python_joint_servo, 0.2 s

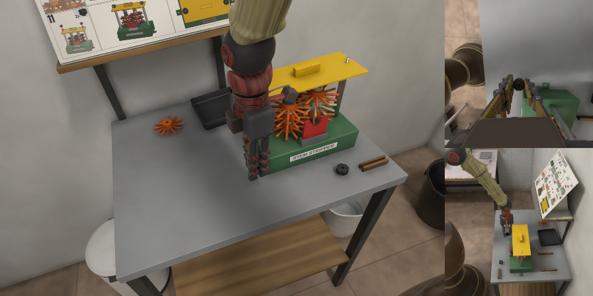R joints -17 19 38 96 0 27 -83, 517 146 73, -1 0 -100, 99 15 -1, 26. Torso joints 255. Base. Camera 125 263 545, 70 -9 -71, -24 -97 -11
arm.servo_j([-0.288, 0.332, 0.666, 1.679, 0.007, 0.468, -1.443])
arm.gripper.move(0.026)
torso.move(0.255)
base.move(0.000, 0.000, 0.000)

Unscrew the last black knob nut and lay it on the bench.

arm.servo_j([-0.291, 0.390, 0.695, 1.650, 0.001, 0.403, -1.358])
arm.gripper.move(0.018)
